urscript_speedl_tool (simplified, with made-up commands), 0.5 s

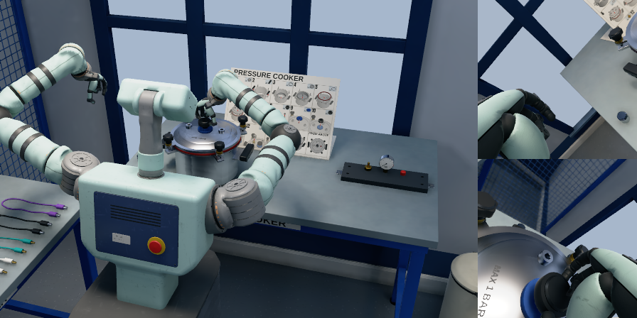R -123 880 1677, 2 100 -1, -69 2 72, 25, tips 12 14 91, 13 66 91, 6 36 58. L -475 782 1677, 0 100 -1, -29 -1 -96, 37, tips 13 -5 95, 13 -73 96, 6 -36 62. Base. Camera 1924, -1 52 85, 100 1 0

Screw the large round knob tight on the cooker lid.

right: speedl(in_tool([0.002, -0.003, 0.001, 0.00, 0.01, 2.07]), a=5)
right: rq_move(223)
right: set_thumb([0.000, 0.000, 0.000])
right: set_index([0.000, 0.000, 0.000])
right: set_middle([0.000, 0.000, -0.005])
left: speedl(in_tool([-0.001, 0.000, 0.000, 0.00, 0.00, 0.00]), a=5)
left: rq_move(137)
left: set_thumb([0.000, 0.000, 0.000])
left: set_index([0.000, 0.000, 0.000])
left: set_middle([0.000, 0.000, 0.000])
set_base([0.000, 0.000, 0.000])
